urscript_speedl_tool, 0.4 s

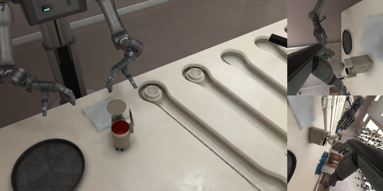R -389 979 826, 44 36 -82, 89 -6 45, 114, tips 18 -13 147, 25 124 148, 5 125 149, -15 125 145, -33 123 122. L -105 1025 1001, 22 51 -83, 93 14 34, 114, tips 18 13 147, 25 -124 148, 5 -125 149, -15 -125 145, -33 -123 122. Camera 1251, 0 73 68, 100 0 0

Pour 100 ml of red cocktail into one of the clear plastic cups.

speedl(in_tool([-0.009, -0.028, -0.009, -0.03, -0.21, -0.09]), a=5) # right
rq_move(0) # right
set_thumb([0.000, 0.000, 0.000]) # right
set_index([0.000, 0.000, 0.000]) # right
set_middle([0.000, 0.000, 0.000]) # right
set_ring([0.000, 0.000, 0.000]) # right
set_little([0.000, 0.000, 0.000]) # right
speedl(in_tool([-0.019, -0.076, 0.059, 0.05, -0.50, 0.28]), a=5) # left
rq_move(0) # left
set_thumb([0.000, 0.000, 0.000]) # left
set_index([0.000, 0.000, 0.000]) # left
set_middle([0.000, 0.000, 0.000]) # left
set_ring([0.000, 0.000, 0.000]) # left
set_little([0.000, 0.000, 0.000]) # left
